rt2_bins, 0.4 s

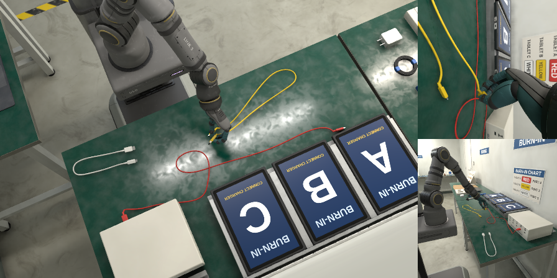R 443 130 859, 17 -49 -86, 88 46 -9, 2, tips 13 33 103, 22 47 105, 5 48 105. Base. Camera 870 15 2081, -33 8 -94, 40 91 -7

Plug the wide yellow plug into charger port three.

0 137 89 132 73 142 144 255 128 128 128 128 128 128 128 128 128 128 128 128
